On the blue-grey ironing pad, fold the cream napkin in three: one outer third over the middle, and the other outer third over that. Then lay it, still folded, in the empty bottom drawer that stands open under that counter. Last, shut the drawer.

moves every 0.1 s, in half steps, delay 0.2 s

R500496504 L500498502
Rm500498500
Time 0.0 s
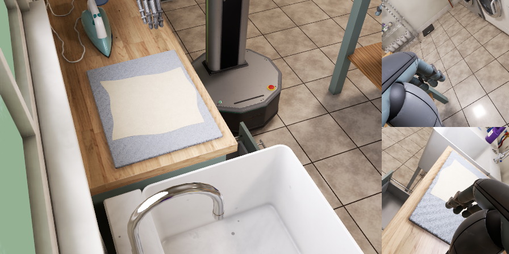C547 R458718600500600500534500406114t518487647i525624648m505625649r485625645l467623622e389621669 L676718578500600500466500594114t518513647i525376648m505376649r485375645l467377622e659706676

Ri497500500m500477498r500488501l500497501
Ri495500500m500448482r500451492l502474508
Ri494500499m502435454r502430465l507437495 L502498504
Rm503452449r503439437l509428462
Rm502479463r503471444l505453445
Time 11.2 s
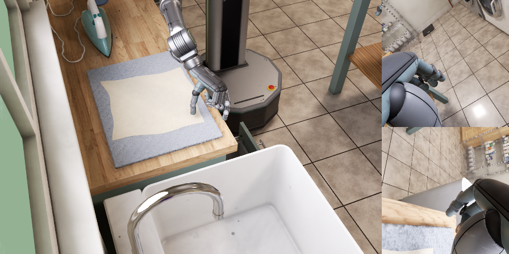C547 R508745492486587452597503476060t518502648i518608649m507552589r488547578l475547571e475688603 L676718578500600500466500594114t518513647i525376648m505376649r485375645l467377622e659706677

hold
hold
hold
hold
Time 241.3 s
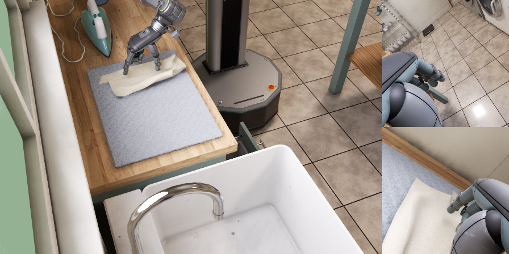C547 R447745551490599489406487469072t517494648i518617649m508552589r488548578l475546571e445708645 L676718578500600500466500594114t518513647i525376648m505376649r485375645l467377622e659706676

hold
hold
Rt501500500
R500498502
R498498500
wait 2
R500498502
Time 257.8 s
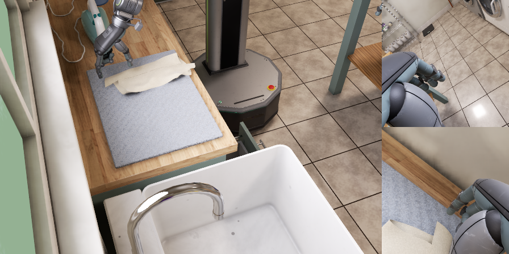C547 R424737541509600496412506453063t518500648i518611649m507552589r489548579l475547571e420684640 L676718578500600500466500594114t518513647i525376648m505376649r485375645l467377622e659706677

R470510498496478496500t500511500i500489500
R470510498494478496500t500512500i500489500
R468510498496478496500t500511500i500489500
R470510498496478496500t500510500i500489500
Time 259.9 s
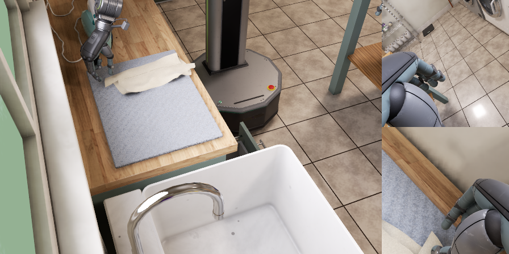C547 R415741540514599494426506433016t518532648i518579649m508552589r488548579l475547571e412678647 L676718578500600500466500594114t518513647i525376648m505376649r485375645l467377622e659706677

hold
R502506500509500509500
R504516498519498517500
R508524495526498522500
R508528495526498522500
R506528500517498517500
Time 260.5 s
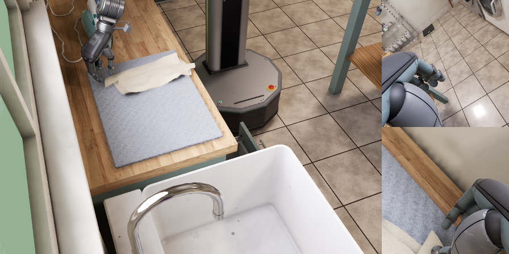C547 R414743540509600499426506433016t518532648i518579649m508552589r488548579l475547571e414679645 L676718579500600500466500594114t518513647i525376648m505376649r485375645l467377622e659706677

R504526502
R500516504504500506500
hold
R502506504
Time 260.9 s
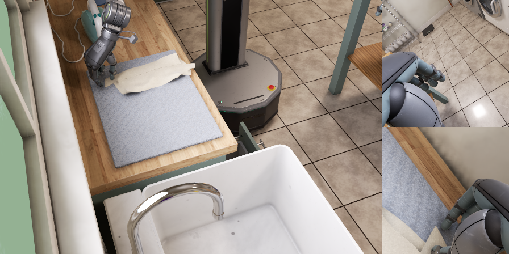C547 R415747539501600509426506433016t518532648i518579649m508552589r488548579l475547571e421684639 L676718578500600500466500594114t518513647i525376648m505376649r485375645l467377622e659706677

hold
hold
hold
R502502506496500502500
R502500506494500504500i500502501
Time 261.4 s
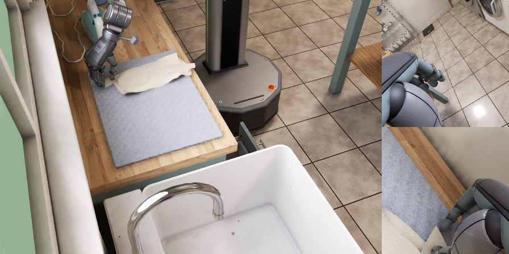C547 R415747539499600509426505433016t518532648i518579649m508552589r488548579l475547571e423685639 L676718579500600500466500594114t518513647i525376648m505376649r485375645l467377622e659706677

R502498506494500504500
hold
R502498504498500502500
hold
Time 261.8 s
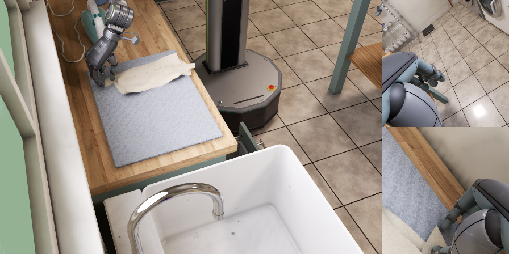C547 R415747540497600507426502433016t518531648i518579649m508552589r488548579l475547571e422686640 L676718578500600500466500594114t518513647i525376648m505376649r485375645l467377622e659706676

Ri499502500
hold
Ri504494500
Ri505493501
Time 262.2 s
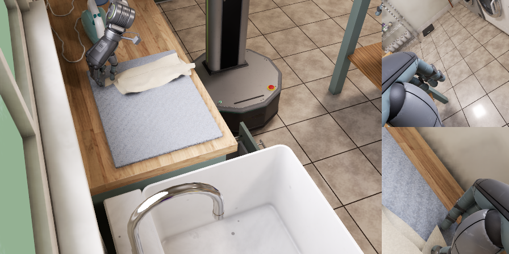C547 R415747540496600506426501433016t518532648i518580649m508552589r488548579l475547571e422687640 L676718578500600500466500594114t518513647i525376648m505376649r485375645l467377622e659706676

hold
hold
Ri500498500
hold
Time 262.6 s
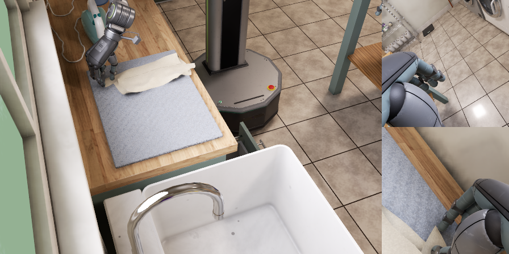C547 R415747540496600506426501433014t518532648i523574650m507552589r488548579l475547571e422686640 L676718578500600500466500594114t518513647i525376648m505376649r485375645l467377622e659706677

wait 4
R502500504492500507500
R504498506487498513500
R504496506487498513500
hold
hold
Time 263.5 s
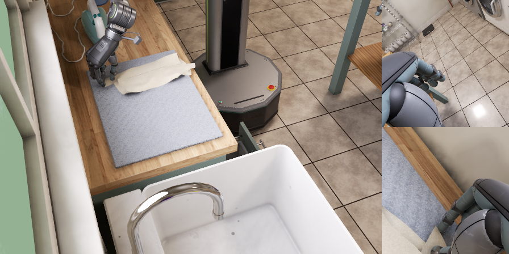C547 R415747539494600503426497433013t518531648i522573650m507552589r488548579l475547571e422687642 L676718578500600500466500594114t518513647i525376648m505376649r485375645l467377622e659706677

hold
hold
R500500504i503492499
Ri503493499
hold
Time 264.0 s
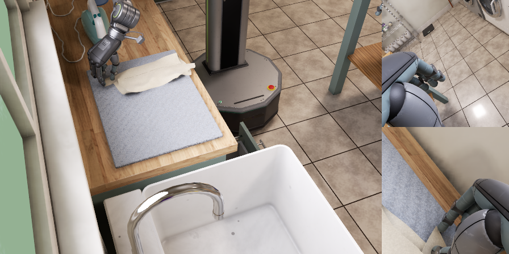C547 R415747540490600500426492433013t518531648i522573650m507552589r488548579l475547571e423689643 L676718578500600500466500594114t518513647i525376648m505376649r485375645l467377622e659706676

hold
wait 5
R502498504491500513500
R504496506482498521500
R509494509474498530500
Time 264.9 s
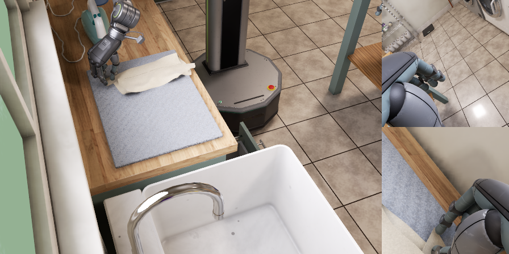C547 R415747540490600500426493433009t518532648i525566649m507552589r488548579l475547571e423689643 L676718578500600500466500594114t518513647i525376648m505376649r485375645l467377622e659706676

R509494511472498532500
R507496510478498524500
hold
hold
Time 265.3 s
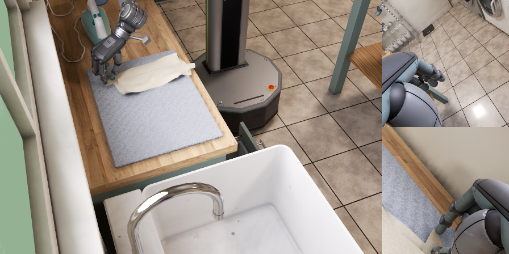C547 R416746540478597489429477434010t518531648i525566649m507552589r488548579l475547571e425694648 L676718579500600500466500594114t518513647i525376648m505376649r485375645l467377622e659706676

R500500502496500504500
hold
R498500502
hold
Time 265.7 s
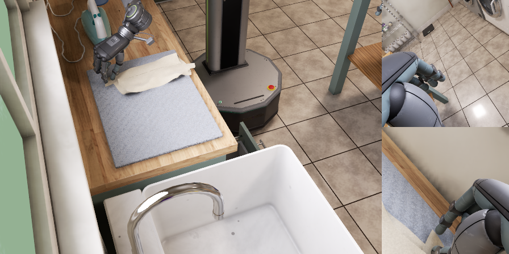C547 R416745540473595484431469435010t518531648i525566649m507552589r488548579l475547571e426697651 L676718578500600500466500594114t518513647i525376648m505376649r485375645l467377622e659706676

Ri500507500
Ri499508500
hold
Ri500507500
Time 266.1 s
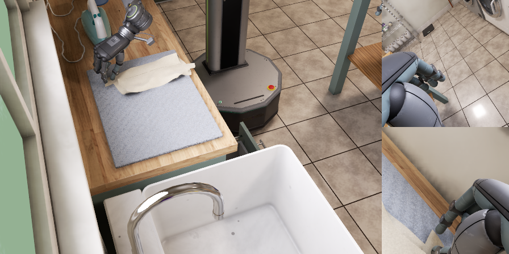C547 R416745540472595483431468435011t518531648i525569649m507552589r488548579l475547571e426697651 L676718578500600500466500594114t518513647i525376648m505376649r485375645l467377622e659706676

Ri501508500
hold
Ri500504500
hold
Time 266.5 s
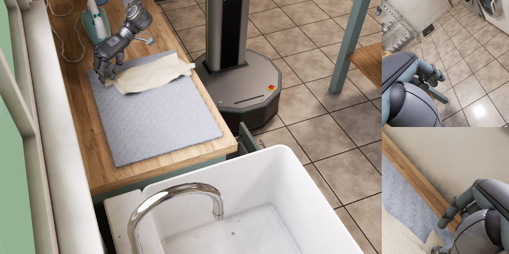C547 R416745540472595483431468435016t518532648i525578649m507552589r488548579l475547571e426697651 L676718578500600500466500594114t518513647i525376648m505376649r485375645l467377622e659706676

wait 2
R496502502506512494500
R492502501511524485500
R488504501516534479500
R488504501518538475500
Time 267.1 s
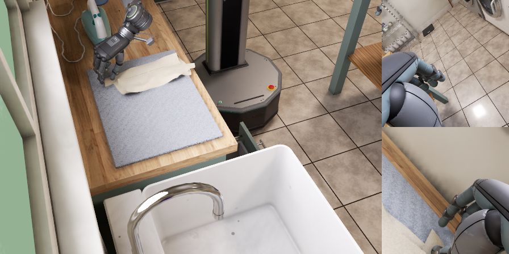C547 R416745540473595485429470436017t518532648i525581649m507552589r488548579l475547571e426697650 L676718579500600500466500594114t518513647i525376648m505376649r485375645l467377622e659706676

R488506503520536472500
R490506503518532471500
R492504503512524479500t500499500
R496502504507514487500t500499500
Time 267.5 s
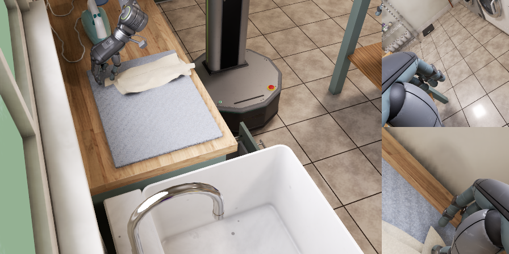C547 R414746541485599499415487449016t518533648i525581649m507552589r488548579l475547571e428693642 L676718578500600500466500594114t518513647i525376648m505376649r485375645l467377622e659706676

hold
hold
hold
hold
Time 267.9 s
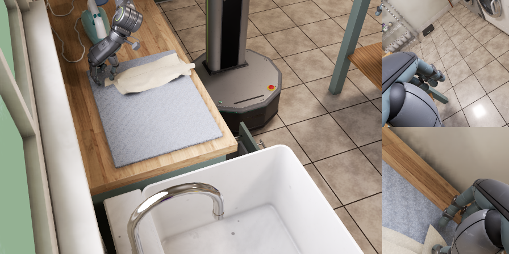C547 R414747541493600504410495456015t518533648i525581649m507552589r488548579l475547571e428690637 L676718578500600500466500594114t518513647i525376648m505376649r485375645l467377622e659706676

R500500502500500500500
R500500502502500498500
hold
R500500502
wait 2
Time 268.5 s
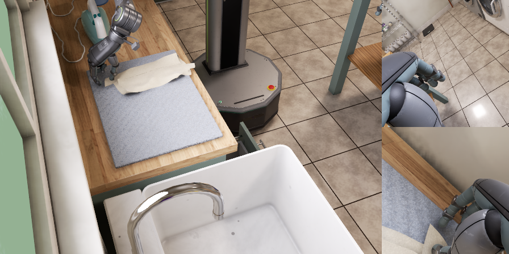C547 R414747541494600505410497456015t518534648i525581649m507552589r488548579l475547571e428689637 L676718578500600500466500594114t518513647i525376648m505376649r485375645l467377622e659706677

Ri501492500
hold
Ri501493500
Ri500493500
Ri499493499
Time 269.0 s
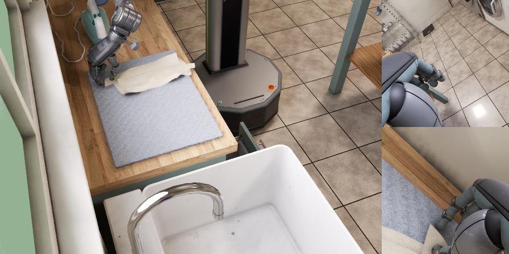C547 R414747541494600505410497456012t518534648i526575650m507552589r488548579l475547571e428689636 L676718578500600500466500594114t518513647i525376648m505376649r485375645l467377622e659706677

Ri499493499
Ri499495500
hold
hold
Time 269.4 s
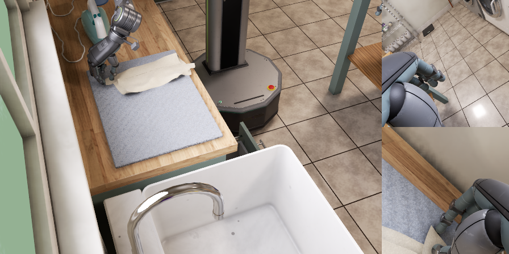C547 R414747541494600505410497456008t518534648i525567649m507552589r488548579l475547571e428689636 L676718578500600500466500594114t518513647i525376648m505376649r485375645l467377622e659706676

hold
hold
R502498504495498508500
R504496504491498517500
R506494506488498523500
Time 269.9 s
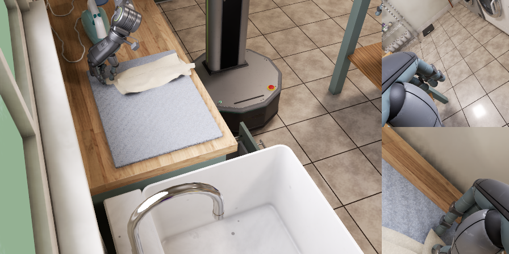C547 R414747541494600505410497456007t518534648i525565650m507552589r488548579l475547571e428689636 L676718578500600500466500594114t518513647i525376648m505376649r485375645l467377622e659706676

R508494505488498525500
R506496506489498519500
hold
hold
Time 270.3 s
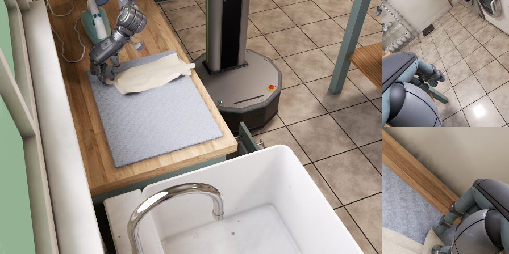C547 R414747541485599500411487456008t518533648i525565650m507552589r488548579l475547571e429693639 L676718578500600500466500594114t518513647i525376648m505376649r485375645l467377622e659706677

hold
hold
R503498510498500506500
R503498516497500508500
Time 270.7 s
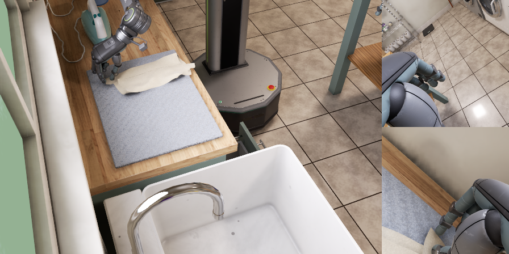C547 R414746541481598498412482456008t518533648i525564650m507552589r488548579l475547571e430694640 L676718578500600500466500594114t518513647i525376648m505376649r485375645l467377622e659706676

R504498524497498508500
R504498526497498508500
hold
R503498514498500504500
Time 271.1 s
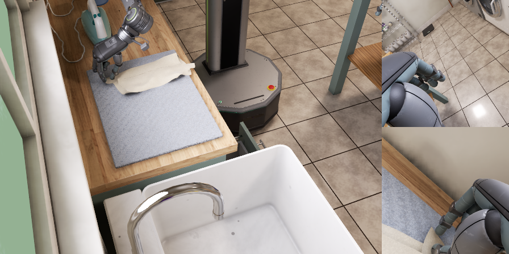C547 R415746543478597496413478456007t519534648i525564650m507552589r488548579l475547571e431696642 L676718578500600500466500594114t518513647i525376648m505376649r485375645l467377622e659706676

hold
hold
hold
hold
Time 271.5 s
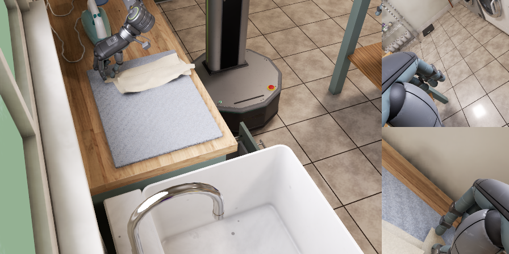C547 R415746545476597496413476456006t519534648i525564649m507552589r488548579l475547571e430697644 L676718578500600500466500594114t518513647i525376648m505376649r485375645l467377622e659706676

R504476504
R506458506
R506456504
hold
hold
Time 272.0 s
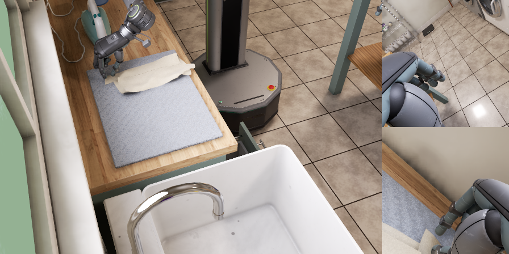C547 R415743545476597496413476456008t518532648i525564649m507552589r488548579l475547571e430696644 L676718578500600500466500594114t518513647i525376648m505376649r485375645l467377622e659706676

hold
hold
R525478514500496504500t500506500i497505500
R552462528499492510500t500503500i495512500
R584456544500486520500t500498500i495515500
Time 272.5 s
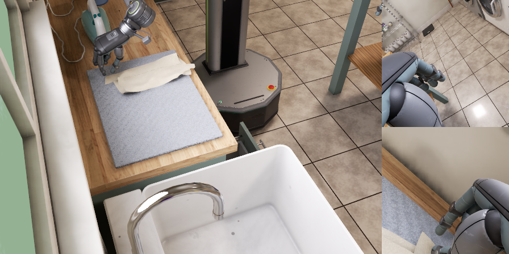C547 R416741545476597496413476456008t518532648i525564649m507552589r488548579l475547571e428695643 L676718578500600500466500594114t518513647i525376648m505376649r485375645l467377622e659706677

R605460556500482530500t500493500i496514500
R619464563501480534500
R627468567501478536500
R632472568501478538500
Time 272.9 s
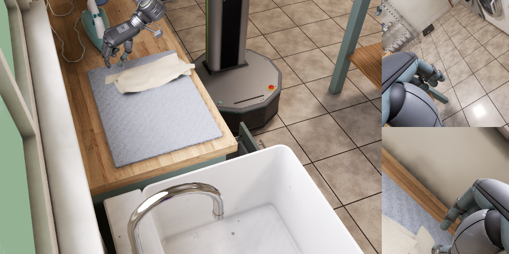C547 R425735550468594494419469451016t518532648i519579649m508552589r488548579l475547571e432700647 L676718578500600500466500594114t518513647i525376648m505376649r485375645l467377622e659706677

R634478570501476538500
R636486570501478538500
R637492568501478538500
R636498568499476540500
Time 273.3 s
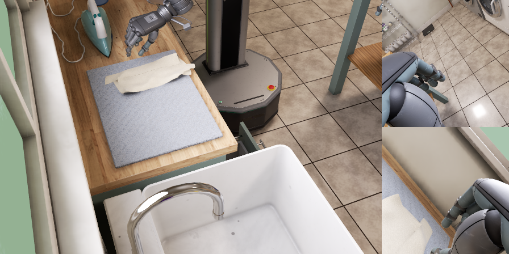C547 R444731559451587489433454441021t518529648i518583649m508552589r488548579l475547571e450716657 L676718578500600500466500594114t518513647i525376648m505376649r485375645l467377622e659706676

R633502566499476540500
R631510562501476536500
R625518559500480532500
R614530550500482528500
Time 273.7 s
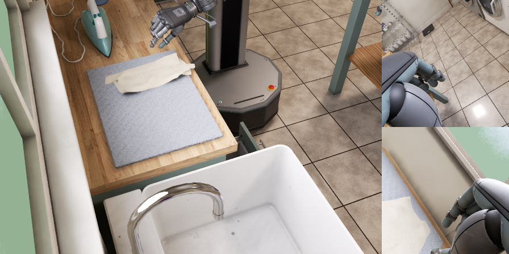C547 R465729569437575481452443434021t518529648i518583649m508552589r488548579l475547571e479728674 L676718578500600500466500594114t518513647i525376648m505376649r485375645l467377622e659706676

R599538541500484522500
R570532527499488516500
R539520515
hold
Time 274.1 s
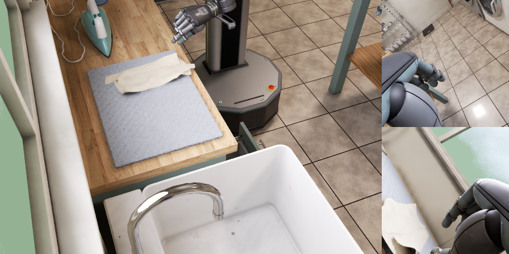C547 R483732577427564475468436430021t518529648i518583649m508552589r488548579l475547571e504729691 L676718579500600500466500594114t518513647i525376648m505376649r485375645l467377622e659706676

hold
hold
hold
hold
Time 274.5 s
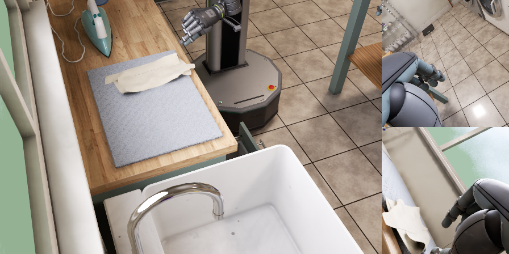C547 R487735578426561473473435429021t518529648i518583649m508552589r488548579l475547571e510729695 L676718578500600500466500594114t518513647i525376648m505376649r485375645l467377622e659706676

hold
R498500502
R496500502
hold
R496500502
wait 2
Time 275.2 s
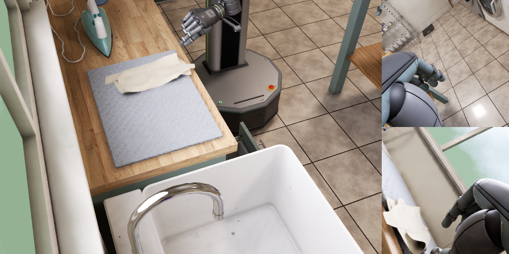C547 R487735579426561473473435429021t518529648i518583649m508552589r488548579l475547571e509729695 L676718579500600500466500594114t518513647i525376648m505376649r485375645l467377622e659706676

R499514488495502512500
R498530476492502527500
R494538468488500531500
R486538469490500527500
R478528474493498517500
